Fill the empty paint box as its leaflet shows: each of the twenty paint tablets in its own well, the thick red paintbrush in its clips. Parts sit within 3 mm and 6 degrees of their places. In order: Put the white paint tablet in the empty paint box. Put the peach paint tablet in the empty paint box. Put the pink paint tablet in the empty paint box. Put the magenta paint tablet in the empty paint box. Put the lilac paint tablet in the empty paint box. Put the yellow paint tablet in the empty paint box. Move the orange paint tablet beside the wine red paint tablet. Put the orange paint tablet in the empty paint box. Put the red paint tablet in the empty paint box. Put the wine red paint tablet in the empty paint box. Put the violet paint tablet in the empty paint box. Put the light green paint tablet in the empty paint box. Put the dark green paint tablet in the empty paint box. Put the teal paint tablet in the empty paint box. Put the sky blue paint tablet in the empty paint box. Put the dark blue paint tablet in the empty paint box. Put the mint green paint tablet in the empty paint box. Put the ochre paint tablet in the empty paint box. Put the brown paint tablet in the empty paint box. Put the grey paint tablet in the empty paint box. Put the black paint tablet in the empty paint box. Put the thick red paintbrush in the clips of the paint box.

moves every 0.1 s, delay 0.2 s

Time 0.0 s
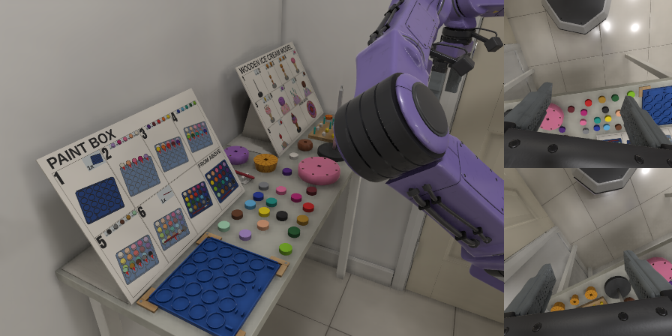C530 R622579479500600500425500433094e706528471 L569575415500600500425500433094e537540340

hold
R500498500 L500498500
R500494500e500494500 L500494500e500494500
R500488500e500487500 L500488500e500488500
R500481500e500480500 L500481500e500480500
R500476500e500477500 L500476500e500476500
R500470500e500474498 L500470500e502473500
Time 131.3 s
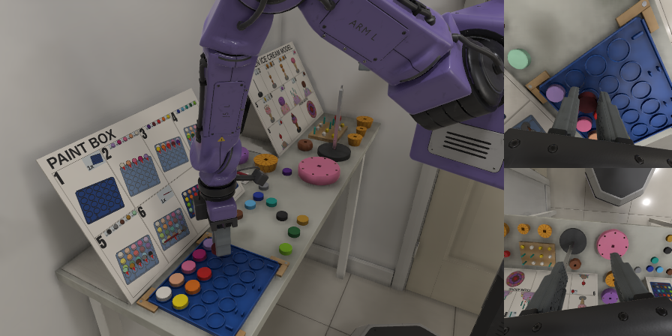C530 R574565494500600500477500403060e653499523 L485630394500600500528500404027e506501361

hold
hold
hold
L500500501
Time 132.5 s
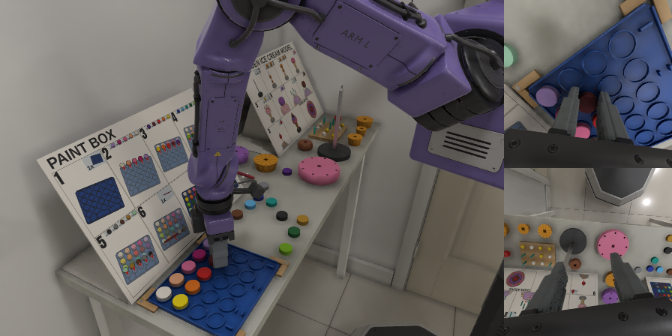C530 R574565494500600500477500403060e653499523 L484636393500600500528500404027e504505362

hold
L500501499
hold
L500500499
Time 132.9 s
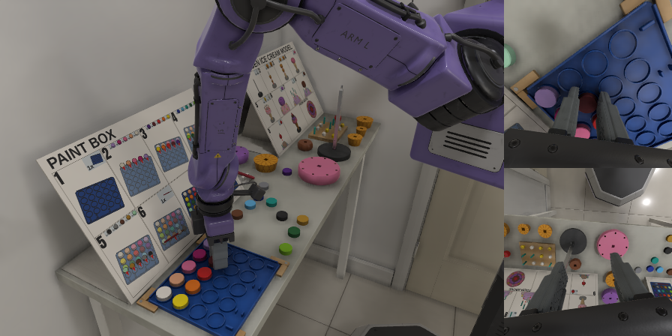C530 R575565495499600500477500403060e653499523 L484636393500600500528500404027e503506363

hold
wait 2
L501500500500500500514
L500500500500500500507
hold
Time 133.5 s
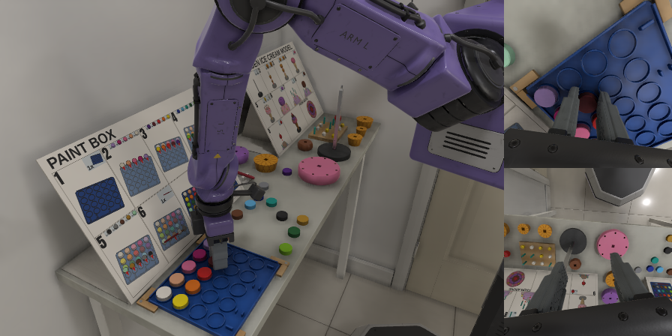C530 R574565494500600500477500403060e653499523 L484636392500600500528500404027e504506362

L500500500
hold
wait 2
L500496500
L500491501
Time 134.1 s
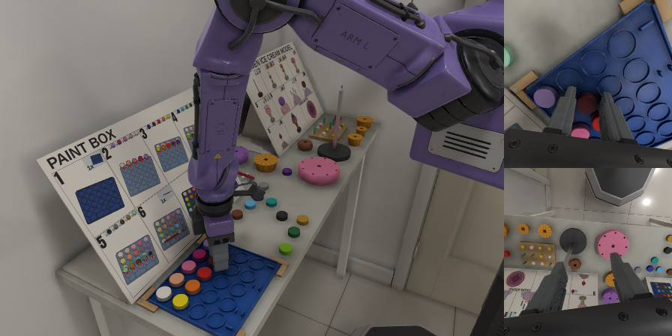C530 R574565494500600500477500403060e653499523 L484637392500600500528500404034e504506362

L502485504
L505483508
L510483515
L513485522500501500500
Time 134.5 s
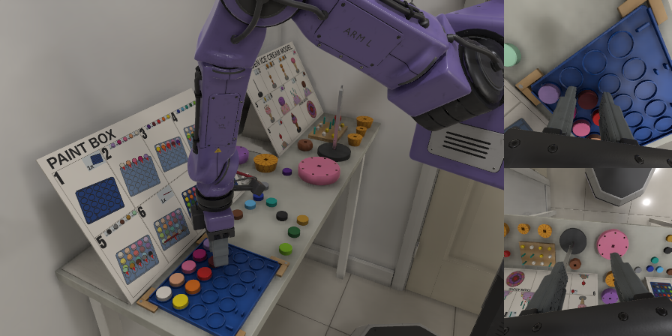C530 R574565494500600500477500403060e653499523 L484633393500600500528500404034e505504361

L516489530500502500500e504491519
L516491535500504500500
L519494539500505499500e501495528
L520495542500505499500
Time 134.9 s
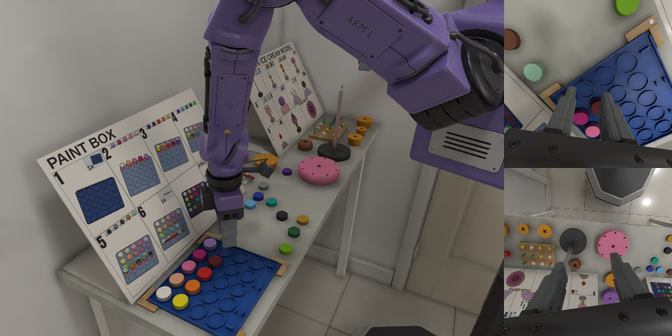C530 R574565494500600500477500403060e653499523 L489628402500600500527500404034e507499365

L522496545501506500500
L522496548501506500500
L523497549501507500500e503502535
L524498550500507499500
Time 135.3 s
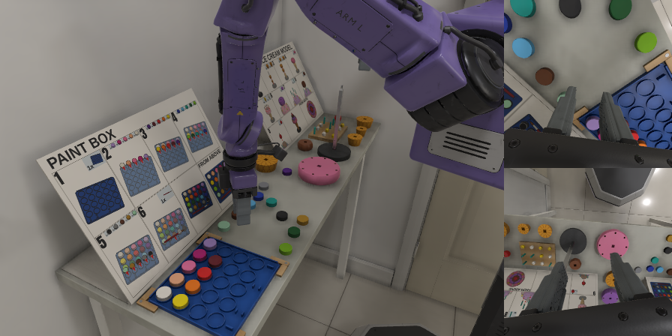C530 R574565494500600500477500403060e653499523 L497626417500600500520500402034e507498376

L524499549500507500500
L523499548501507500500e506506534
L524499548501507500500
L526500548501507499500
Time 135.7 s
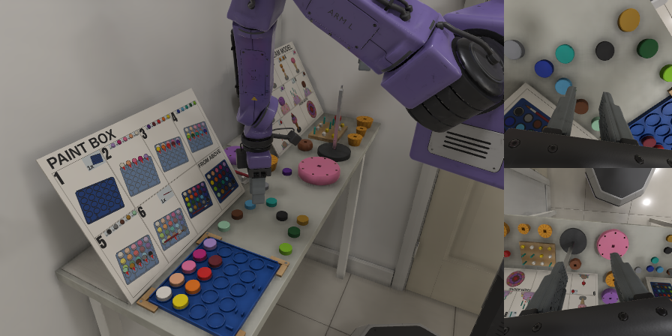C530 R574565495500600500477500403060e653499523 L505625435500600499511499401034e509499389

L525501548501507499500
L523502547501506500500e511512533
L521503546501506500500
L521504545500506500500
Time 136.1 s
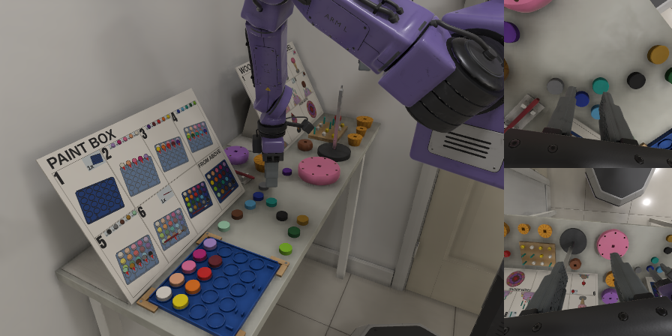C530 R574565494500600500477500403060e653499523 L514626453500600500502500400034e511503401

L521504543500505500500
L520504541501504500500
L518505537501503500500e514514526
L517506533
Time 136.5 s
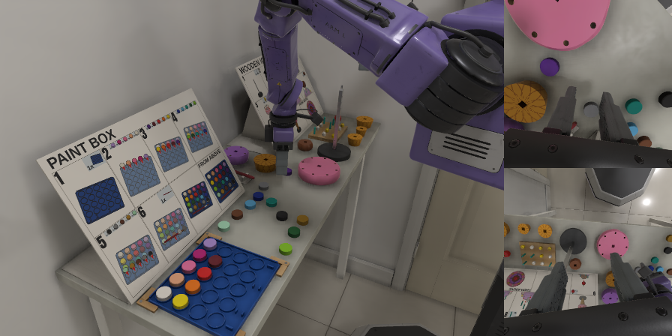C530 R574565495500600500477500403060e653500523 L522627469500600499496499400034e515508413

L513509527
L509513520
L504514511
L503513505
